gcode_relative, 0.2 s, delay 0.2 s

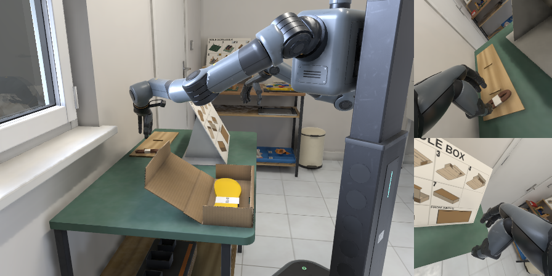R 501 -145 205, -1 0 -100, 100 0 -1, 60, tips 16 8 124, 27 85 125, 6 85 125, -16 85 121. L 706 308 100, 4 5 -100, -78 63 0, 40, tips 17 -19 124, 26 -75 124, 6 -75 125, -15 -75 121. Base. Camera -453 1051 489, 69 -66 -29, -69 -72 -1

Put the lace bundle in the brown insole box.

T1 G91 G1 X0.0 Y0.0 Z0.0 A0.0 B0.0 C0.0 S60.3
T2 G91 G1 X0.0 Y0.0 Z0.0 A0.0 B0.0 C0.0 S39.4
